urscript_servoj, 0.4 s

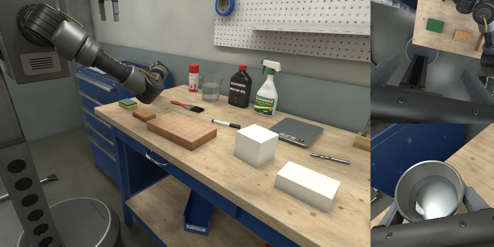R joints 48 21 -53 84 -46 -20 54, 635 -18 949, 42 67 -61, 85 -53 0, 82. L joints 156 -9 -116 95 -39 61 -153, 382 -64 1340, 0 0 -100, 0 -100 0, 110. Torso joints 830. Camera -154 -1093 1343, 64 64 -43, 71 -70 1
servoj([0.8388, 0.3750, -0.9297, 1.4584, -0.8007, -0.3568, 0.9497]) # right
rq_move(64) # right
servoj([2.7176, -0.1507, -2.0286, 1.6495, -0.6893, 1.0646, -2.6728]) # left
rq_move(0) # left
set_torso([0.830])

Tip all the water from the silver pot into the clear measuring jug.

servoj([0.9390, 0.3976, -0.8630, 1.5896, -0.9576, -0.4694, 1.1945]) # right
rq_move(87) # right
